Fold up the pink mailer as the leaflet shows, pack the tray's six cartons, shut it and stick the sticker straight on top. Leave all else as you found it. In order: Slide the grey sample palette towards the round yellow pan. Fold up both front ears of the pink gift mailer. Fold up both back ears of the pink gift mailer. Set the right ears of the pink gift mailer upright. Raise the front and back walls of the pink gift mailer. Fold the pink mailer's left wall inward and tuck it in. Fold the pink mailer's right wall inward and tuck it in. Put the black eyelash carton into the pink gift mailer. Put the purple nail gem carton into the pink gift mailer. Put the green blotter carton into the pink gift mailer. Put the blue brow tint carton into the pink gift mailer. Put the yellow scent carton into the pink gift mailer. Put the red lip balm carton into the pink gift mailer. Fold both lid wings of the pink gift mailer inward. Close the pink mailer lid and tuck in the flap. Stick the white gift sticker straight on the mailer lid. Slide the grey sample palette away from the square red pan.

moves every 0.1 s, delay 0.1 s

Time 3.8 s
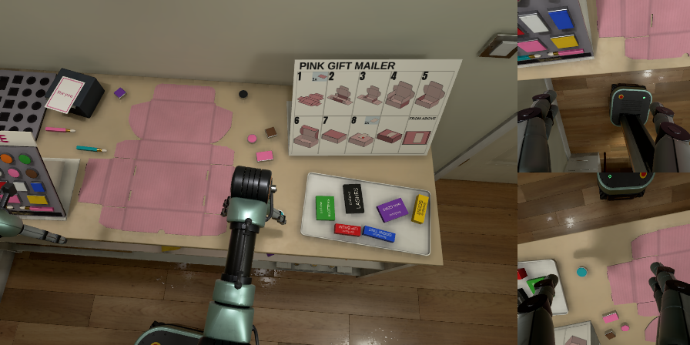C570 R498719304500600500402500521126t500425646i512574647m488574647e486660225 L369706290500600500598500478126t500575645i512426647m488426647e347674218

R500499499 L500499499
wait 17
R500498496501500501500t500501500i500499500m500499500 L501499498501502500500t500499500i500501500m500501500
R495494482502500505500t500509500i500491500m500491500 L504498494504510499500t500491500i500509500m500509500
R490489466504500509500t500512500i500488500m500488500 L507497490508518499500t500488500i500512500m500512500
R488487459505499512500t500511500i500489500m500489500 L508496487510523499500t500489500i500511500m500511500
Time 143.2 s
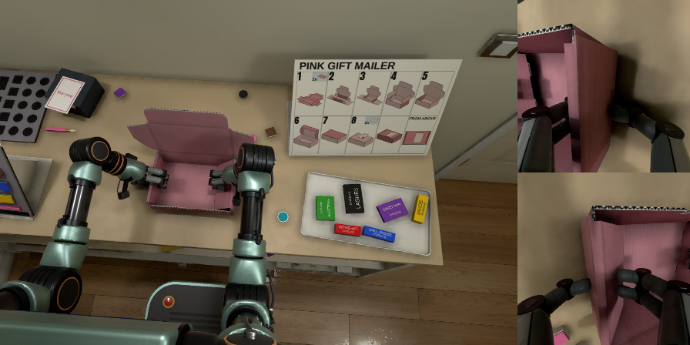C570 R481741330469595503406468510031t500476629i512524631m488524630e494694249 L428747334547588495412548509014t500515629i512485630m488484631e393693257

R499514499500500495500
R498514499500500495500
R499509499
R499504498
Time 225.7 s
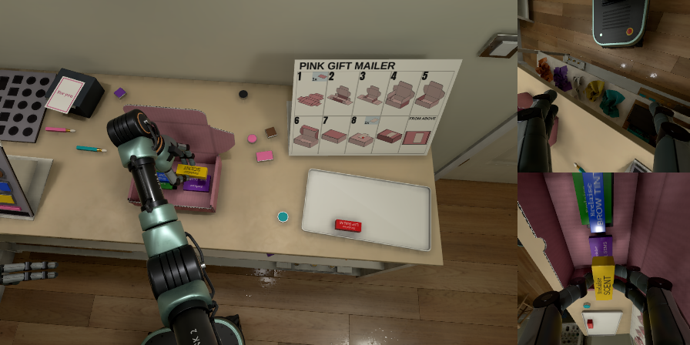C570 R453723336532595497510500599024t500479645i512520646m488519647e463675263 L360729268546588507413547486126t500575645i512426647m488426647e338700188

R501501499
R500516497
R500532495
R500535495500500499500
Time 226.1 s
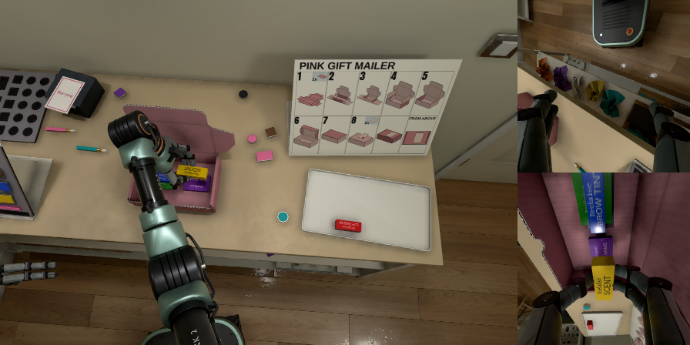C570 R453726336532595497510499599024t500479645i512520646m488519647e463675263 L360729268546588507413547486126t500575645i512426647m488426647e338700188

R500530496
R500520498
R501513498
R501506499
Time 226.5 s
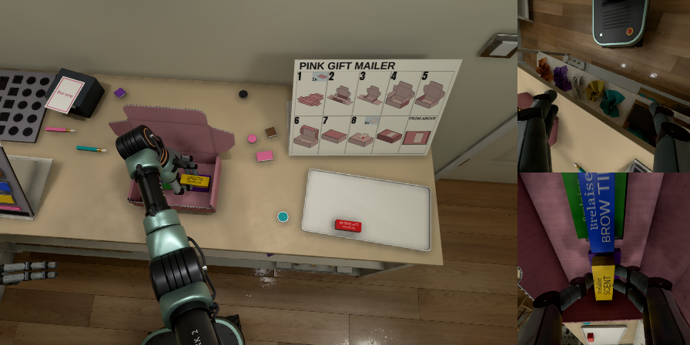C570 R453739334534594497510500599024t500479645i512520646m488519647e463676263 L360729268546588507413547486126t500575645i512426647m488426647e338700188

R501502499500500501500
hold
hold
Rt500506498i500495499m500494498
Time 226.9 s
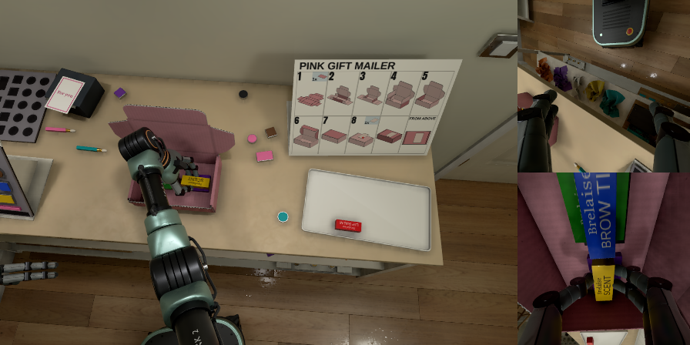C570 R452741334533594497510500599024t500479645i512520646m488519647e463676263 L360729268546588507413547486126t500575645i512426647m488426647e338700188

Rt500502499i500498499m500498499
Rt500499500i500501500m500501500
Rt500498500i500502500m500502500
Rt500497500i500504500m500504500
Rt500496500i500505500m500505500
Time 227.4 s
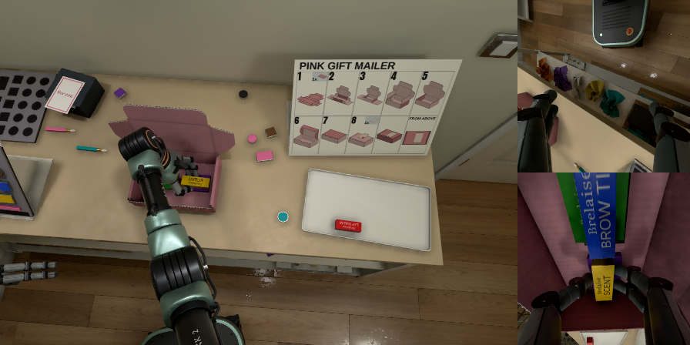C570 R453741334533594497510500599027t500477645i512521646m488521647e463676263 L360729268546588507413547486126t500575645i512426647m488426647e338700188

Rt500492500i500509500m500510500
Rt500493500i500507500
hold
hold
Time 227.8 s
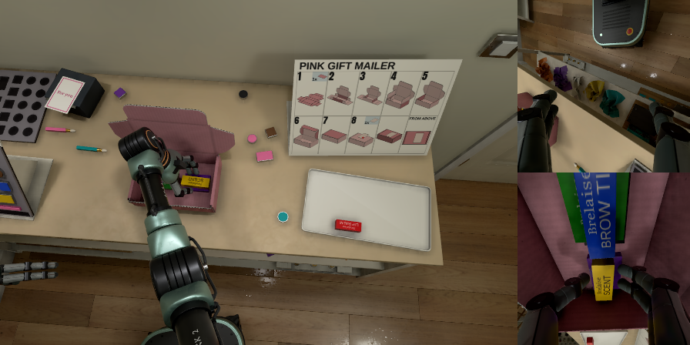C570 R453741334533594497510500599042t500470646i512529646m488529647e463676263 L360729268546588507413547486126t500575645i512426647m488426647e338700188

R501495499t500499500
R501477499
R502459500
R510460500503499503500
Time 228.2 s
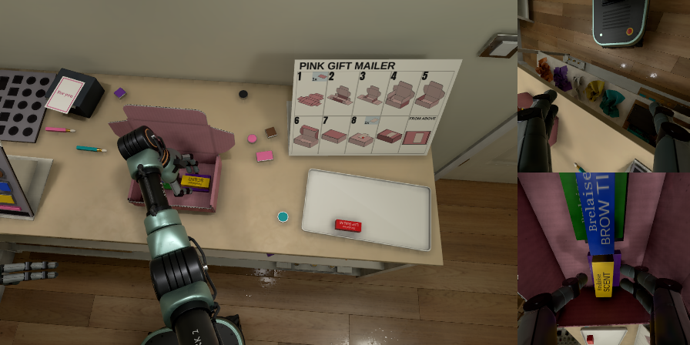C570 R453737335533594497510500599046t500468645i512531646m488531647e463676263 L360729268546588507413547486126t500575645i512426647m488426647e338700188

R520471498507498505500
R527478496508498505500
R533483496510498506500
R541490496512498508500
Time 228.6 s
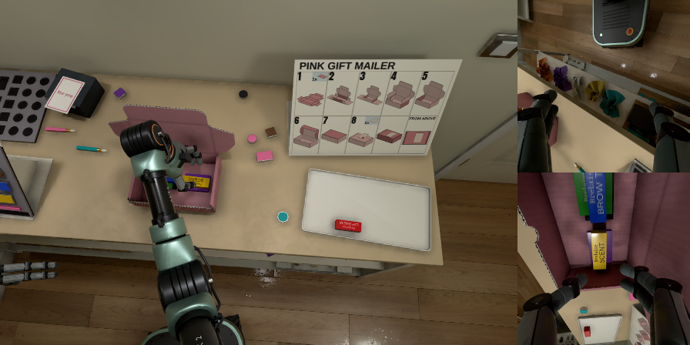C570 R459723334527596506508492599046t500468645i512531646m488531647e466685257 L360729268546588507413547486126t500575645i512426647m488426647e338700188

R547494494514498509500
R556493492514499510500
R563493490513499510500
R563493487510499509500
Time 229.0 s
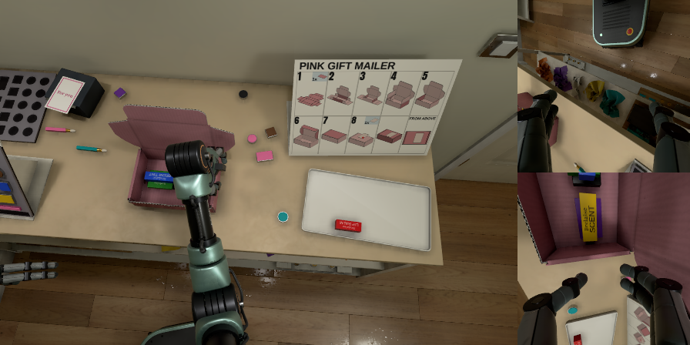C570 R478720332514596526508473596046t500468645i512531646m488531647e484698247 L360729268546588507413547486126t500575645i512426647m488426647e338700188

R560494484506500507500
R558495480500501505500
R555498477494503503500
R555501474488503501500
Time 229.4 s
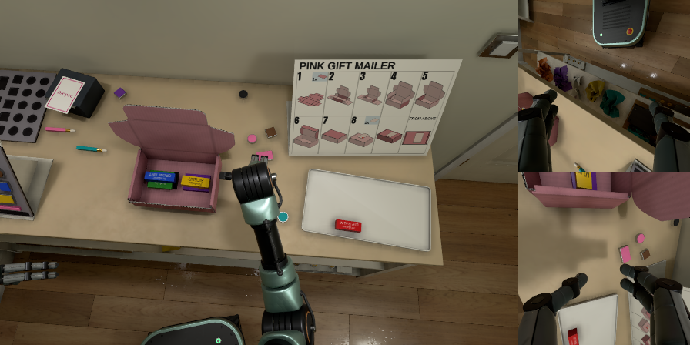C570 R504718326504594534511465593046t500468645i512531646m488531647e521699238 L360729268546588507413547486126t500575645i512426647m488426647e338700188

R555504473485503499500
R556506474484503498500
R557507475483502498500
R558507478486501500500
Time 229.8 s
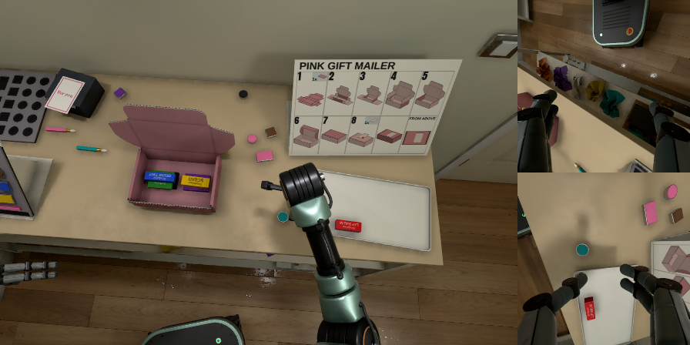C570 R528719314506599515515484598046t500468645i512531646m488531647e546685233 L360729268546589507413547486126t500575645i512426647m488426647e338700188

R558508482491500502500
R561509484495499504500
R560509485498498505500
R541505490
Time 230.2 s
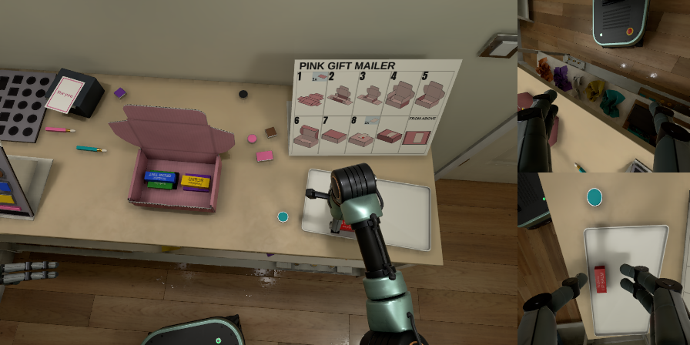C570 R553724306503600500516500599046t500468645i512531646m488531647e562669227 L360729268546589507413547486126t500575645i512426647m488426647e338700188

R516501496501499501500
hold
hold
hold
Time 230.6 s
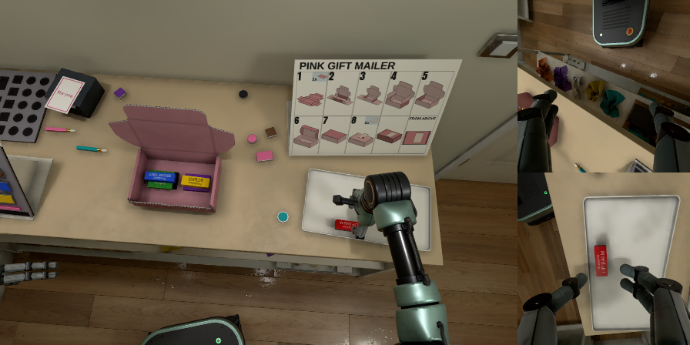C570 R564725304500600500514500599046t500468645i512531646m488531647e567660224 L360729268546589507412546486126t500575645i512426647m488426647e338700188

hold
R499499498
R498499497
hold
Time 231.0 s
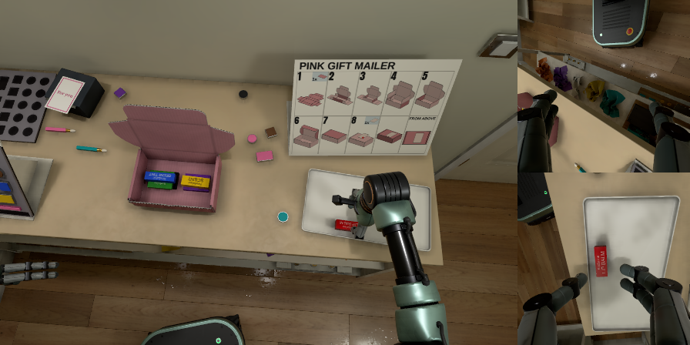C570 R564725304500600500514500599046t500468645i512531646m488531647e567660224 L360729268546589507412546486126t500575645i512426647m488426647e338700188

hold
R499498499
hold
R500503499t500503500i500497500m500496499
R501518497i500498500
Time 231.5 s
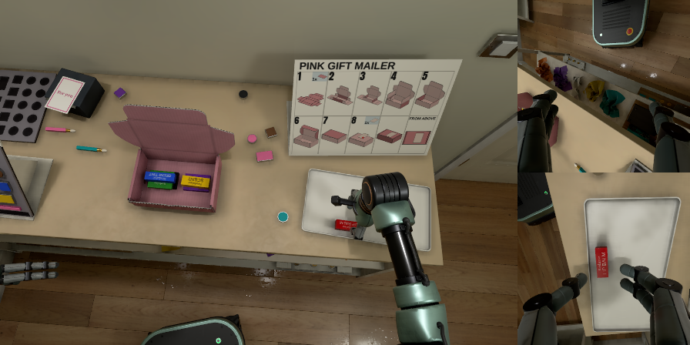C570 R563725303500600500514500599046t500468645i512531646m488531647e567659224 L360729268546589507412546486126t500575645i512426647m488426647e338700188

R501532496499500501500t500503500i500497500
R501534497t500503500m500498500
R500527499t500506498i500495499m500495499
R500519499t500501500i500499500m500500501
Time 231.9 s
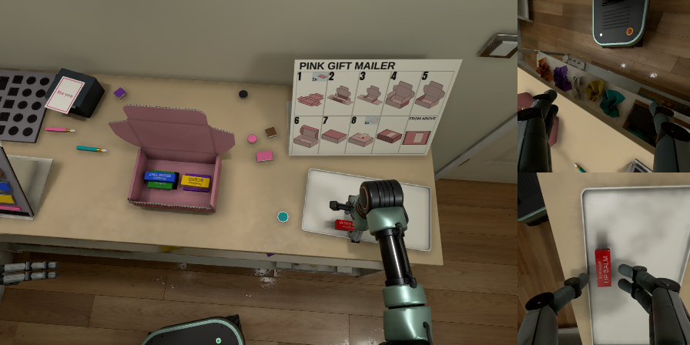C570 R564736303499600499514501599040t500471645i512528646m488528646e562669224 L360729268546589507412546486126t500575645i512426647m488426647e338700188

R499512498t500499500m500501500
R500505498t500497501
R500501499m500501500
hold
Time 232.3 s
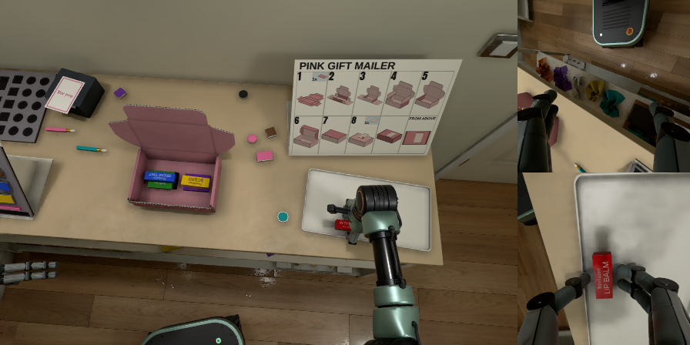C570 R564743302499600499514501599037t500472645i512527646m488527646e560673224 L360729268546589507412546486126t500575645i512426647m488426647e338700188

hold
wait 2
R500498500
hold
hold
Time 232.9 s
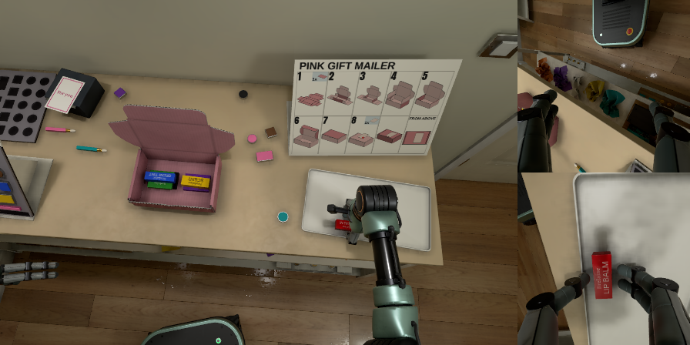C570 R564743303500600499514501599038t500472645i512527646m488528647e560673225 L360729268546589507412546486126t500575645i512426647m488426647e338700188

Rt500501500m500499500
Rt500505500i500496500m500495500
hold
Rt500505500i500496500m500495500
Rt500505500i500496500m500495500
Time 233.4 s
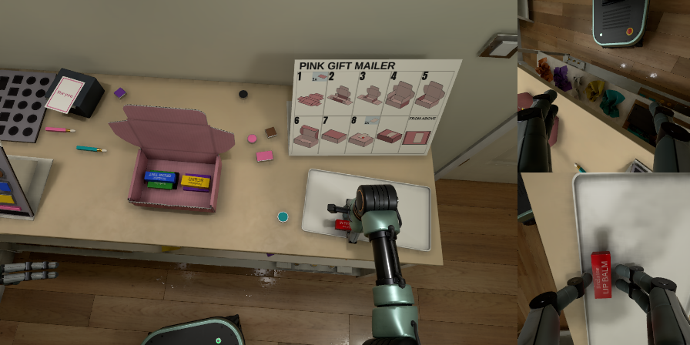C570 R564743303500600499514501599031t500476645i512524646m488524647e559673225 L360729268546589507412546486126t500575645i512426647m488426647e338700188

Rt500505500i500496500m500495500
Rt500505500i500496500m500495500
Rt500501500i500496500m500499500
Rt500502499i500499500m500499499
Rt500505498i500497499m500496499
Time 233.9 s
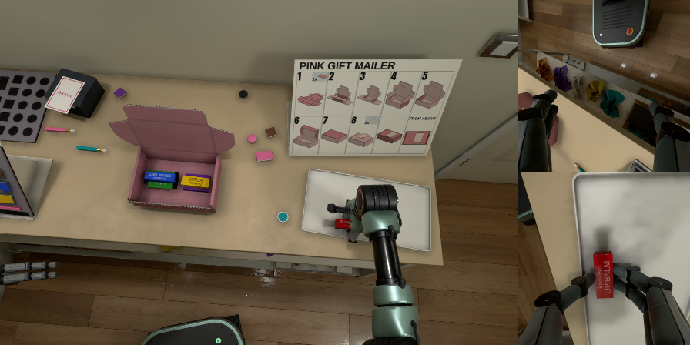C570 R564743303500600499514501599023t500480646i512520647m488520647e559673225 L360729268546589507412546486126t500575645i512426647m488426647e338700188

Rt500509497i500495498m500493498
Rt500509497i500494498
Rt500509497m500493498
Ri500494498
hold
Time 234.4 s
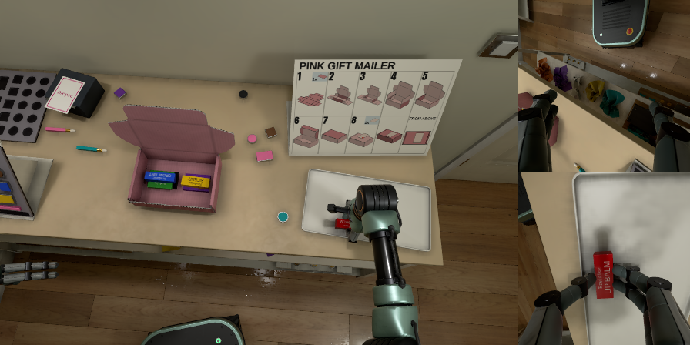C570 R564743303500600499514501599022t500481645i512520646m488520647e559673225 L360729268546589507412546486126t500575645i512426647m488426647e338700188

R500498499
R499482499
R499457498501500500500
R489448500502498501500
R472456504503497502500
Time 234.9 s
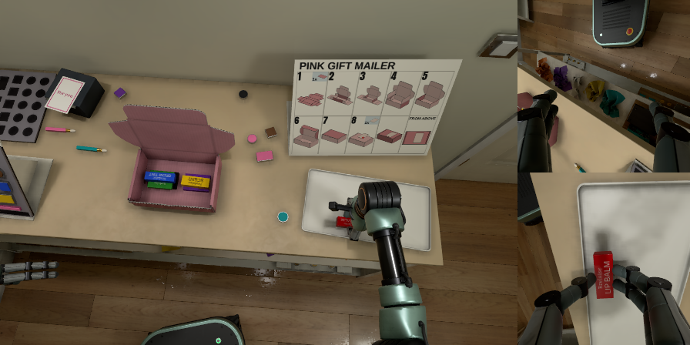C570 R564735303500600500514500599022t500481645i512520646m488519647e564667224 L360729268546589507412546486126t500575645i512426647m488426647e338700188

R457470510505496503500
R446481515507496503500
R443489518510497502500
R443491519512497500500
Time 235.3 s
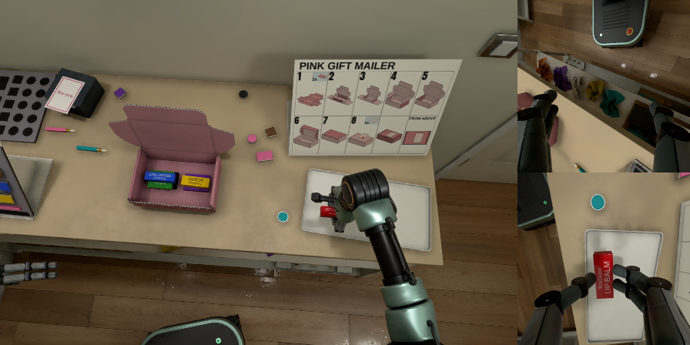C570 R547721307496600507509493599022t500481645i512520646m488519647e564664225 L360729268546589507412546486126t500575645i512426647m488426647e338700188

R442492519512498499500
R442492519512500498500
R441493520512501497500
R442495520511501496500
